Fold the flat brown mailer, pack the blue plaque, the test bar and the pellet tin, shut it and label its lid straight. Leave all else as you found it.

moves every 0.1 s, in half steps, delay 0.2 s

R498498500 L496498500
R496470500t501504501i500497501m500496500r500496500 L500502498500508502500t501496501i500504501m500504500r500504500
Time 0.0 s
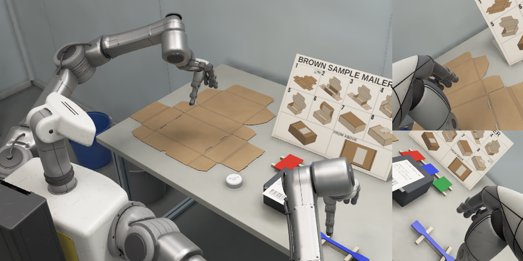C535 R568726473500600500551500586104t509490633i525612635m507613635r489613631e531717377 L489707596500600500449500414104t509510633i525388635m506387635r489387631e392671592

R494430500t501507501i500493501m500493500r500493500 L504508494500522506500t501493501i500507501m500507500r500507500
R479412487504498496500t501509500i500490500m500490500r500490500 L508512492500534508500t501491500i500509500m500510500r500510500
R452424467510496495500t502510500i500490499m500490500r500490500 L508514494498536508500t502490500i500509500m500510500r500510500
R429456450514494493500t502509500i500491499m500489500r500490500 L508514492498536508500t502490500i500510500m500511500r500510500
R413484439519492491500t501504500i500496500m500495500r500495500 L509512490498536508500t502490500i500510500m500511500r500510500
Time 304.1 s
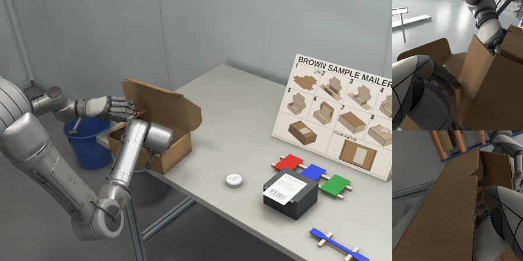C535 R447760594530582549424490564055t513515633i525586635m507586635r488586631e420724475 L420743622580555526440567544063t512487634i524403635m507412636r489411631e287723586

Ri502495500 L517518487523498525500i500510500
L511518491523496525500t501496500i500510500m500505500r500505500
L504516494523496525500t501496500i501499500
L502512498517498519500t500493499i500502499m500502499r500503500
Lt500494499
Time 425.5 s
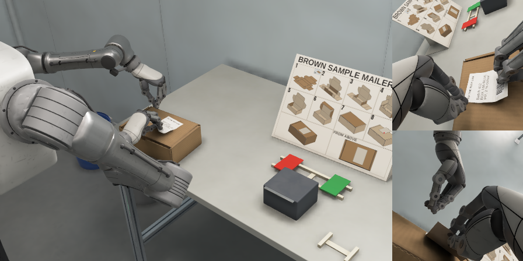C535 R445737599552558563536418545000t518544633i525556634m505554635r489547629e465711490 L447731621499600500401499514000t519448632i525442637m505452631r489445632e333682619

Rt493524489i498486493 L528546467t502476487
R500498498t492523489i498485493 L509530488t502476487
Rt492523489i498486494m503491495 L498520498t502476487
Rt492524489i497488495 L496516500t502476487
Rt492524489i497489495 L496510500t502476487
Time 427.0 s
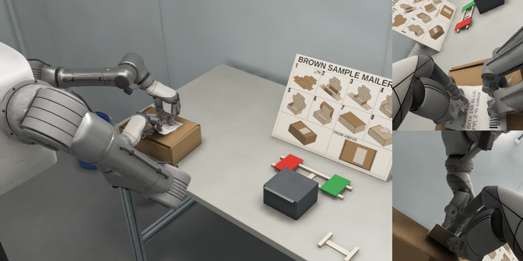C535 R445738599552557564536418545001t517540633i526558635m503557635r489550629e464711489 L456742613501600500401501514000t519448632i525442636m505452631r489444632e344691613

Rt498489501i499505501m502506500r500513501 Lt502476487
Rt499493501i499502501m502503500 Lt502476487
Lt502476487
R498494494t500499500m501500500e504496504 Lt502476487
R497488490m501500500e506496502 Lt502476487
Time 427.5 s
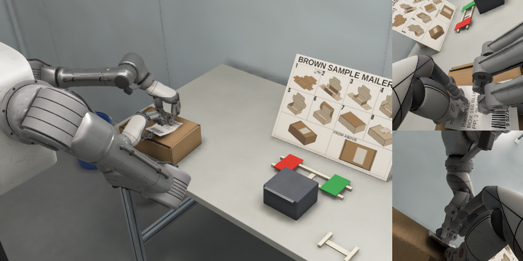C535 R445738599552557564536418545028t514525634i525569636m505569635r489570631e464711489 L456742613501600500401501514000t519448632i525442636m505452631r489444632e344691613

R493486488t500501500e504498498 Lt502476487
R489484487t500501500e502500496 Lt502476487
R487484485t500502500e500502496 Lt502476487
R485486483t500502500e500502496 Lt502476487
R487488483t500502500 Lt502476487
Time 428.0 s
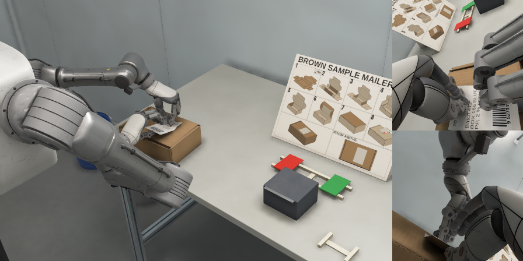C535 R444736597552557564536418545027t515526634i525569636m507569635r489570631e465711489 L456742613500600500401500514000t519448632i525442636m505452631r489445632e344691613

R485486479t500502500 Lt502476487
R477474451 Lt502476487
R466458420t501503499e510510458 Lt502476487m500502499
R475448401e523506445 Lt502476487
R495452404e529500443 Lt502477487
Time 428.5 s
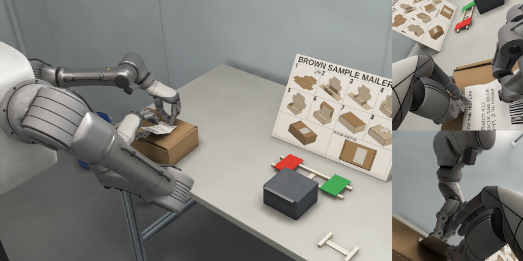C535 R440732590551558564536418545025t515528635i525569636m507569635r489570631e466712486 L456742613500600500401500514000t519448632i525442636m505452631r489445632e344690613

R505470436e522498461 Lt502477487
Lt502477487
Lt502477487
Rt500499500 Lt502477487
Lt502477488
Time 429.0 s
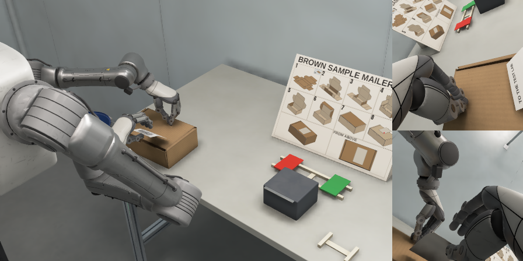C535 R439724574551558564536418545022t515531634i525569636m507569635r489570631e471712475 L456742613501600500401501514000t519448632i525442636m505453631r489445632e344691613

Lt502477488
Lt502477488
R500498498 Lt502477487
Lt502477487
R500492498 L483488509t502477487
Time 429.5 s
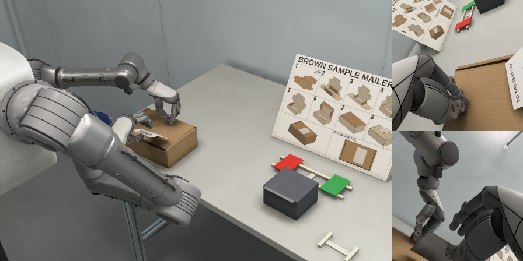C535 R439724574552557564536418545023t515530634i525569636m507569635r489570631e471712476 L456742613501600500401501514000t519448632i525442636m505453631r489445632e344691613

R500484500 L467458524t502477488
R505482516500502500500 L446442539500502500500t502477488
R512486537 L429448546t502477488
R515492553500502500500t500499500e498488540 L417464552t502477488
R515494561500502500500e496486546 L415472553t502477488
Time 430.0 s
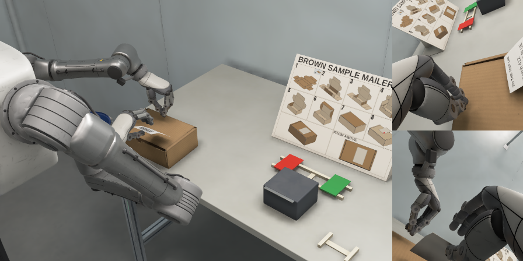C535 R440722577552558563537418545023t515530634i525569636m507569635r489570631e471712477 L449734618500600500401500515000t519448632i525442637m505453631r489445632e338686616

R511498563502504500500e487490547 L438482539t502477488
R507500560e483492547 L471492516t502477488
R509506557500502500500e486492541 Lt502477487
R517512553e490490536 Lt502477487
R516510535t500501501e495492524 Lt502477488
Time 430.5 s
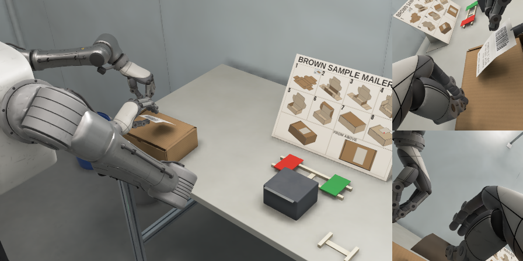C535 R443721593554557562537418543024t515529634i525569636m507569635r489570631e469710487 L434730628500600500401500515000t519448632i525441637m505453631r489445632e323679620

R505504514 Lt502477488
Lt502477488
Lt502477488
Lt502477488
Rt500500499 Lt502477487
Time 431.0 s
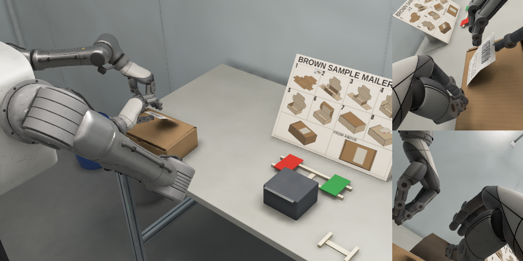C535 R445723600554558561538418544023t515530635i525569636m507569635r489570631e467708493 L434730628500600500401500515000t519448632i525441637m505453631r489445632e323679620

R502500496 Lt502477487
L502498496t502477487
Lt502478488
Lt502478488
Lt502478488
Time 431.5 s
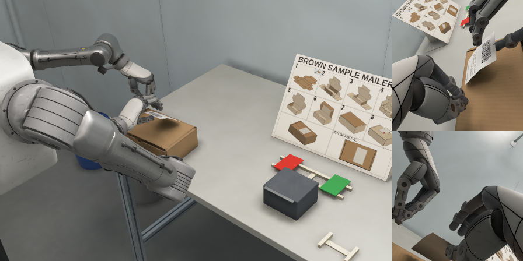C535 R445723600554558562538418544023t515530634i525569636m507569635r489570631e467708492 L435730628500600500401500515000t519447632i525441637m505453631r489445632e323679620

Lt502478488
Lt502478488
Rt500499500 Lt502478488
R500500496 Lt502478488
R496508496500502500500 Lt502478488
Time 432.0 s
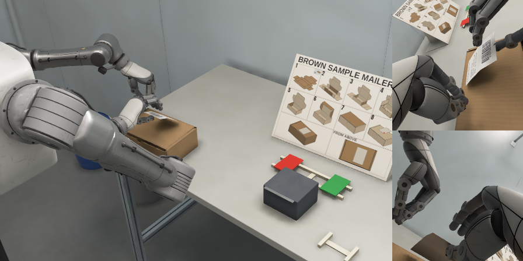C535 R445723599554558562538418544023t515530634i525569636m507569635r489570631e467708492 L435730628500600500401500515000t519447632i525441637m505453631r489445632e324679620

R496516494 Lt502478488
R496516496 Lt502478488
R496512496 Lt502478488
R492514492t500501501 Lt502478488
R491518485 L510498493t502478488
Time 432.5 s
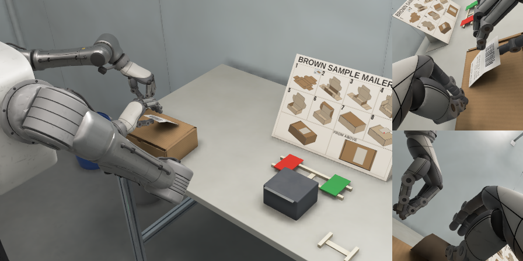C535 R445726599554558561538418543024t515529634i525569636m507569635r489570631e466709492 L435730628500600500401500515000t519447632i525441637m505453631r489445632e324679620

R493520486 L539502480t502478488
R495520488 L566506468t502478488
R497522490 L576512458t502478488
R494522492e494502500 L570520456t502478488
R492520492e494502502 L552538457t502478488
